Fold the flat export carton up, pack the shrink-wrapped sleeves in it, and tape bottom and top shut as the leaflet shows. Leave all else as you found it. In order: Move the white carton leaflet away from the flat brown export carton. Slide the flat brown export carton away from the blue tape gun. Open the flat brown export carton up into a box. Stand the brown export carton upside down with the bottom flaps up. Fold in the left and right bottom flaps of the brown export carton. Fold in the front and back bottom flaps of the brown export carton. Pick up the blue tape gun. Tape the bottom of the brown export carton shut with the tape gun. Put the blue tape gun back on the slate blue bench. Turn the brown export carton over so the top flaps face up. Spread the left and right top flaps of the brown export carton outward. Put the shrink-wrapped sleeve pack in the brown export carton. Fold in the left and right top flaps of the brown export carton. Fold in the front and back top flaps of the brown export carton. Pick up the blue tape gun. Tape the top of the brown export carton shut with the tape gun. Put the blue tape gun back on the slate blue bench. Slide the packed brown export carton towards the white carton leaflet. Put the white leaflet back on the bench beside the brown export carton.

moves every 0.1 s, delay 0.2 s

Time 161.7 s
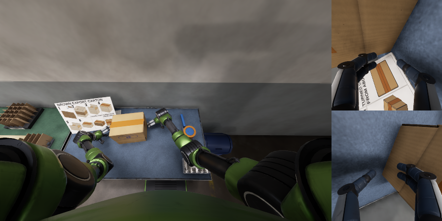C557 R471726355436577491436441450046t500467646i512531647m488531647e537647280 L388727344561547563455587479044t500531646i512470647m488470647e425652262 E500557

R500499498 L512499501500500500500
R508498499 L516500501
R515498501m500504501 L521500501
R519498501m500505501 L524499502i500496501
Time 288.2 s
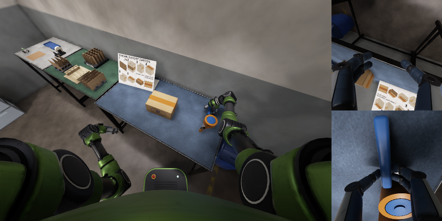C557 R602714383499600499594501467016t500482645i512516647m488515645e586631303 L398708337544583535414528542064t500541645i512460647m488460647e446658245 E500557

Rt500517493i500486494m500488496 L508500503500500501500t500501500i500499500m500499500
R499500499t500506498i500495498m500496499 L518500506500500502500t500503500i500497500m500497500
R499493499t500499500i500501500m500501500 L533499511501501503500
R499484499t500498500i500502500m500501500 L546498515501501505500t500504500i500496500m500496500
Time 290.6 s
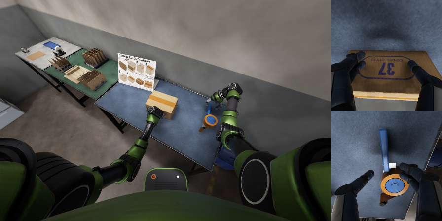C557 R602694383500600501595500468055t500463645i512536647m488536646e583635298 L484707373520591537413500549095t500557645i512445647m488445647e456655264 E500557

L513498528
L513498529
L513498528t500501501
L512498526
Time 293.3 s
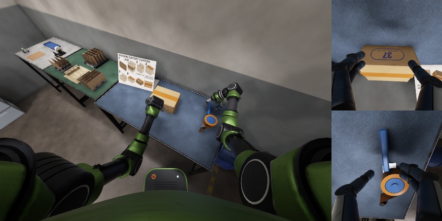C557 R602694383500600501595500468055t500463645i512536647m488536646e583635298 L484685376521591537413500549096t500558646i512445647m488444647e458653268 E500557

L482492494501503495500t500497500i500502500m500503500
L468487490502505491500t500498500
L457482488502506487500t500496500i500503500m500503500
L445477486502508483500t500488500i500509500m500510500
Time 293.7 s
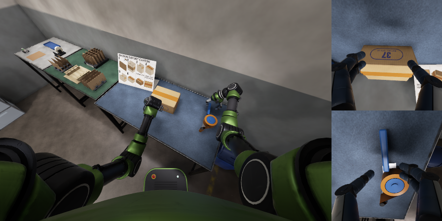C557 R602694383500600500595500468055t500463645i512536647m488536646e583635298 L480683375525589537414503551092t500555646i512446647m488446647e455654266 E500557

L436473485503509481500t500496500i500504500m500505500
L430471483503510479500t500496500i500504500m500505500
L428470482504511479500t500496500i500503500m500504500
L428469482504511479500t500487499i500509500m500510500
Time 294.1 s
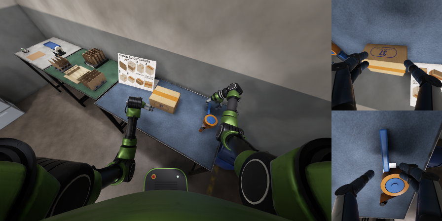C557 R602694383500600501595500468055t500463645i512536647m488536646e583635298 L465676372543583536420516558079t500548646i512452647m488452647e450656261 E500557

L429469482504511478500t500496500i500504500m500505500
L430469483504511478500t500498500i500505500m500504500
L430469483503511478500t500495500i500504500m500504500
L429470483503511478500t500486498i500509499m500510499
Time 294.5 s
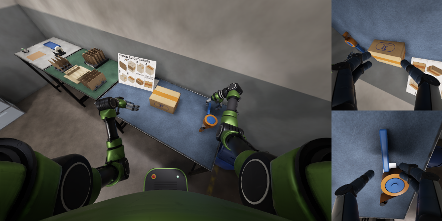C557 R602694383500600501595500468055t500463645i512536647m488536646e583635298 L443667366565569532434532568065t500541646i512457647m488459647e443656260 E500557

L429471482503511478500t500495500i500505500m500505500
L428472482504511478500i500505500m500503500
L429473482504511479500t500498500m500502500
L434474483504510481500t500499500i500503500m500503500
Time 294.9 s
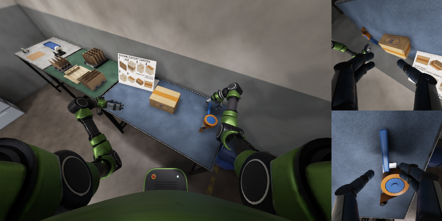C557 R602694383500600501595500468055t500463645i512536647m488536646e583635298 L421657361583549525452544576051t500533645i512464647m488466646e432653267 E500557

L442476484503509483500t500496500i500503500
L454480487502508486500t500491498i500507499m500507499
L466485490501506490500t500498500i500502500m500502500
L480490494501504494500t500502500i500501500
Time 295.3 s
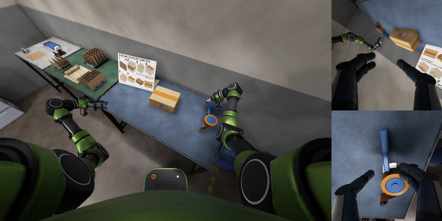C557 R602694383500600501595500468055t500463645i512536647m488536646e584635298 L399648355595527516472549583043t500529645i512469647m488469646e413644275 E500557

L490495496
hold
hold
hold
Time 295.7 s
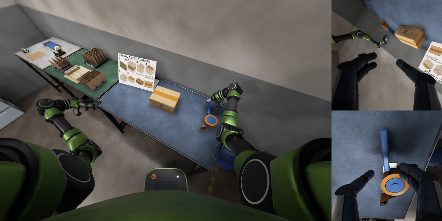C557 R602694383500600501595500468055t500463645i512536647m488536646e584635298 L393646354597522513478550584043t500530645i512470647m488470646e408641276 E500557

hold
hold
L502499499
hold
L502500499
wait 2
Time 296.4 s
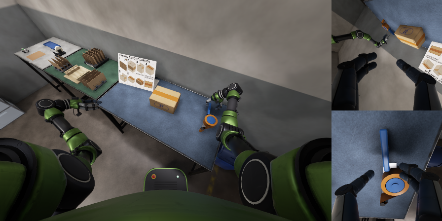C557 R602694383500600501595500468055t500463645i512536647m488536646e584635298 L393646353597522513478550584043t500530645i512470647m488470646e408641277 E500557

L501499499 B501501499
B503505497
B506511494
B510517491
B514523487
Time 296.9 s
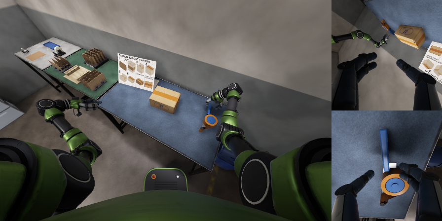C557 R602694383500600501595500468055t500463645i512536647m488536646e583635299 L393645354597522513478550584043t500530645i512470647m488470646e407641277 E500557

B518529484
B521534480
B524538478
B526542475
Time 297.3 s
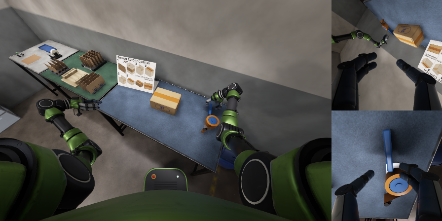C557 R602694384500600501595500468055t500463645i512536647m488536646e583635299 L393645354597522513478550584043t500530645i512470647m488470646e407641277 E500557

B529546473
B532550470
B534554468
B536557467
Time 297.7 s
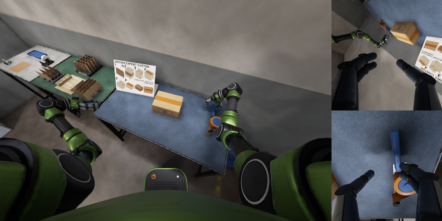C557 R602694384500600501595500468055t500463645i512536647m488536646e583635299 L393645354597522513478550584043t500530645i512470647m488470646e407641277 E500557

B537559466
B538561464
B539562463
B540563463
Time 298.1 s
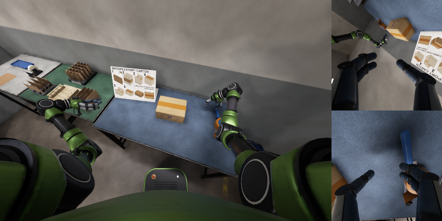C557 R602694384500600501595500468055t500463645i512536647m488536646e584635299 L394646354597522513478550584043t500530645i512470647m488470646e408641277 E500557

B541563463
B540562463
B540561464
B539560465
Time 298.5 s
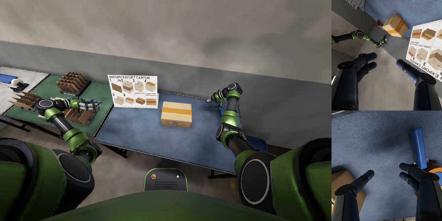C557 R602694384500600501595500468055t500463645i512536647m488536646e584635299 L394646354597522513478550584043t500530645i512470647m488470646e408641277 E500557

B537559465
B535556467
B533553469
B532550471
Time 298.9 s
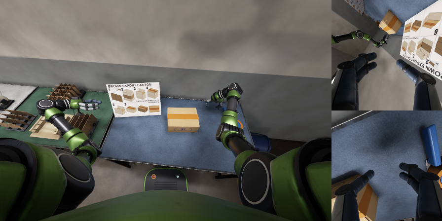C557 R602694383500600500595500468055t500463645i512536647m488536646e582635299 L394646353597522513478550584043t500530645i512470647m488470646e406641279 E500557

B529547472
B526542475
B523537478
B520532481
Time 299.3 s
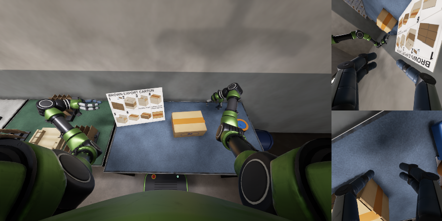C557 R602694383500600501595500468055t500463645i512536647m488536646e584635298 L394646353597522513478550584043t500530645i512470647m488470646e409641276 E500557

B517527484
B513522488
B510516491
B506511494
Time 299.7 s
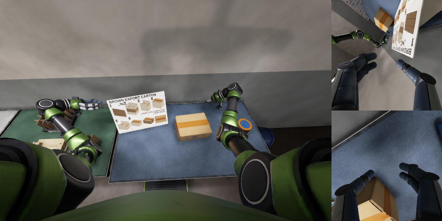C557 R602694383501600500595500468055t500463645i512536647m488536646e584635298 L394646353597522513478550584043t500530645i512470647m488470646e409641276 E500557

hold
hold
hold
hold
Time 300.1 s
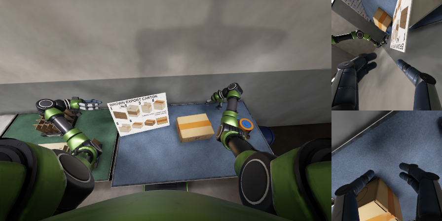C557 R602694383501600500595500468055t500463645i512536647m488536646e584635297 L394646353597522513478550584043t500530645i512470647m488470646e409641276 E500557

hold
hold
hold
hold
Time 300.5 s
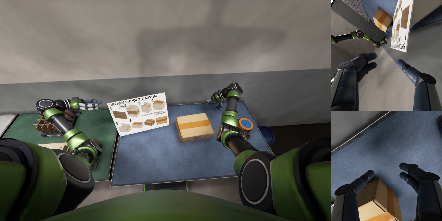C557 R602694383500600501595500468055t500463645i512536647m488536646e583635298 L393645354597522513478550584043t500530645i512470647m488470646e407641277 E500557

hold
hold
hold
hold
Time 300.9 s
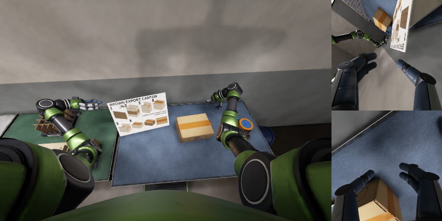C557 R602694383500600501595500468055t500463645i512536647m488536646e584635298 L394646354597522513478550584043t500530645i512470647m488470646e408641276 E500557

R496498499503496499500 L499499499
R492497498507492498500 L498499499
R486495497513485497500 L496499498
R482493497518480497500t500501500i500499500m500499500 L494499498
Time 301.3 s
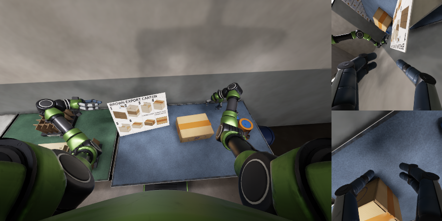C557 R601694383501600502595500470055t500463645i512536647m488536646e583636298 L393646354597522513478550584043t500530645i512470647m488470646e408641276 E500557

R477492497523474495500 L492500497
R472491496526470494500 L491501498
R470491496529467494500 L490503498
R469490496530466494500 L490504498
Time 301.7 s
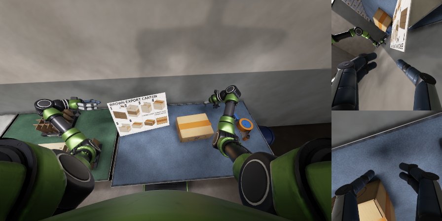C557 R596692383502597522600499492054t500464645i512535647m488535646e579642291 L391646353597522513478550584043t500530645i512470647m488470646e407641277 E500557

R469490497531466493500 L491505498
R469490498531467493500 L493506499
R469491499532467493500i500499500 L494507499
R469491499532467493500 L494507499
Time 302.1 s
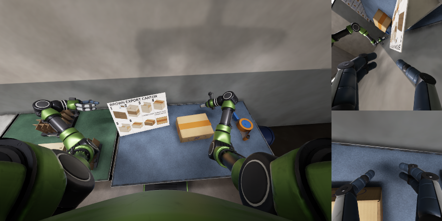C557 R586689383495585553595488527054t500464645i512535647m488535646e574649280 L388647353597522513478550584043t500530645i512470647m488470646e405639277 E500557

R469491499532467493500t500504500i500497500m500497500 L495508500
R470491499533468493500t500501500i500499500m500498500 L495509500
R470491499533468493500t500503500i500497500m500498500 L496510500
R470491500534469493500t500499500i500499500 L497509500
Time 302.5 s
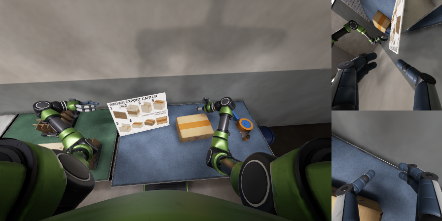C557 R575685384477563574579467552051t500466645i512534647m488534646e570652272 L386650353597522513478550584043t500530645i512470647m488470646e403638278 E500557

R470492500534469492500i500501500 L499509500
R470493501534469492500t500499500i500501500 L500509501
R469493501534469492500 L501510501
R469492502535470492500t500501500i500499500 L501511501
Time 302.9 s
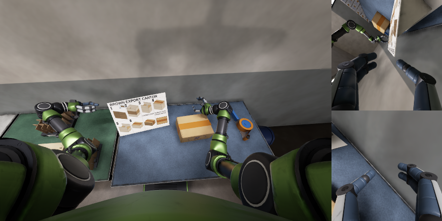C557 R564682385454536581555440558050t500466645i512533647m488533646e569654269 L385653354597522513478550584043t500530645i512470647m488470646e403638278 E500557

R469491501535470492500 L502511501
R470491500535471492500 L502510501
R470490500535471492500 L503509501
R470489501536471492500 L503509501
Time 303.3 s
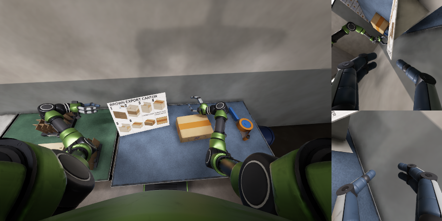C557 R554679385430511570531416544050t500466645i512533647m488533646e569653271 L385657354597522513478550584043t500530645i512470647m488470646e403637279 E500557

R469489502536472492500t500501500m500499500 L504509501
R468489502537472491500m500500501 L505509501
R467489503537473491500t500504500i500497500m500498500 L506509501
R467489503537473491500t500501500i500499500m500499500 L506509501
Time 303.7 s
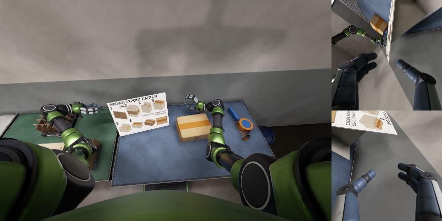C557 R542675385409494542511401510049t500467645i512532647m488533647e570649281 L386661355597522513478550584043t500530645i512470647m488470646e403637279 E500557

R467489504537473491500i500499500 L507508501
R467488504537474491500m500499500 L508507501
R468487504538474491500 L509506501
R468487503538475491500t500501500i500499500 L510505501
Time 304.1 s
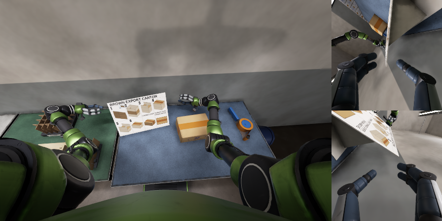C557 R532672386401492513505403476046t500468645i512531647m488532647e570645289 L387664356597522513478550584043t500530645i512470647m488470646e404638279 E500557

R467486503538475492500m500499500 L511504501
R467486502538476492500 L511503500
R469487502535478492500 L511502500
R472489501532481493500 L509501500
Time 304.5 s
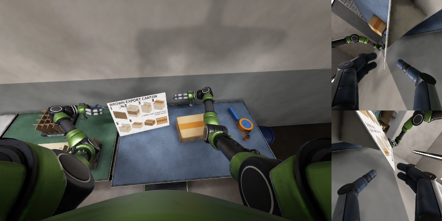C557 R521668387401502483509421440045t500469645i512530647m488531647e567638299 L390665356597522513478550584043t500530645i512470647m488470646e406639278 E500557

R478492501525485494500 L508500500
R484494500519489496500 L506500499
R491496499512493498500 L505500499
L503499499
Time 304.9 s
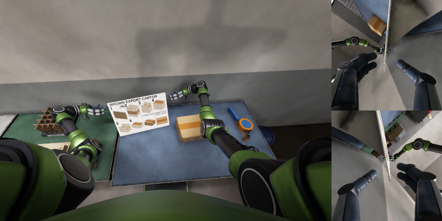C557 R512665387408519465519446418045t500469645i512530647m488531647e562633306 L393666357597522513478550584043t500530645i512470647m488470646e408641278 E500557

hold
hold
hold
hold
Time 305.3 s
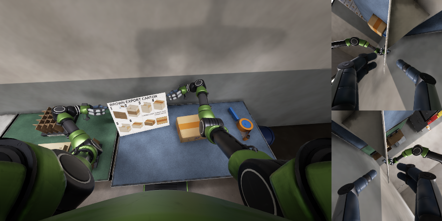C557 R510665387409522464522450416045t500469646i512530647m488531647e562633306 L394666357597522513478550584043t500530645i512470647m488470646e408641277 E500557

hold
hold
R503500498 L502498498
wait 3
L501499499
hold
R500499499t500501500i500499500 L502499500
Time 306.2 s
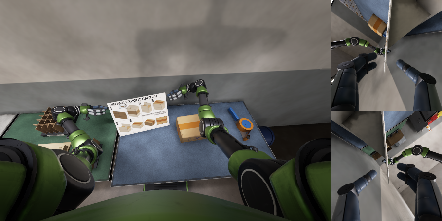C557 R511665387409522464522450416045t500469646i512530647m488531647e562633306 L394666356597522513478550584043t500530645i512470647m488470646e409641277 E500557

R496500497t500504499i500497499m500497499 L507499500500501499500t500497500i500503500m500503500
R490502495500500499500t500503500i500497500m500497500 L514500502
R480505491t500504499i500496499m500497499 L524502503t500496500i500504500m500503500
R473506488t500510498i500492499m500492499 L530504503t500490497i500508498m500508498
R473507487t500501500i500499500m500500501 L530505503t500499500i500502500m500501500
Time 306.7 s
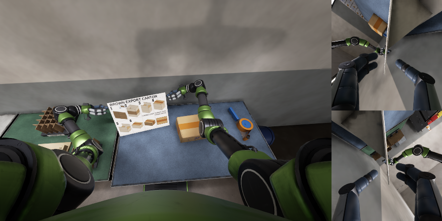C557 R509666386409522464521450416039t500472645i512528646m488528646e561633306 L396666357597521512479550584039t500528645i512472646m488473646e409642277 E500557

R478506489t500506499i500495500m500495500 L526505501t500494499i500506499m500506499
R487503493t500497502i500501501m500500501 L517502501t500504502i500498501m500498501
R494502496t500497501 L510501500
Lt500504501
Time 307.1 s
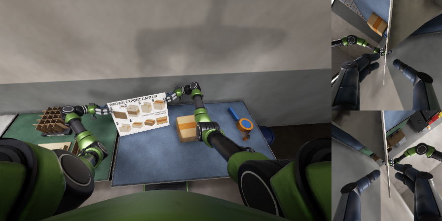C557 R501668383410523464521450416029t500478644i512523646m488524646e558636303 L405668358597521512479550584027t500522644i512478646m488477646e415645276 E500557

R500499499t500504500i500496500m500496500 Lt500496500i500504500m500503500
Rt500505500i500495500m500495500 Lm500504500
Ri500495500m500495500 Li500505500m500504500
Rt500505500i500495500m500495500 Lt500496500i500504500m500504500
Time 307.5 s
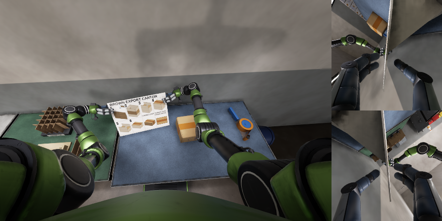C557 R500669383410522464521450416029t500477645i512522647m488523647e557637302 L406669359597521512479550584029t500524645i512477646m488477646e416646275 E500557

Rt500505500i500495500m500495500 Lt500496500i500504500m500504500
Rt500505500i500495500m500495500 Lt500496500i500504500m500504500
Rt500505500i500495500m500495500 Lt500496500i500504500m500504500
Rt500505500i500495500m500495500 Lt500496500i500504500m500504500
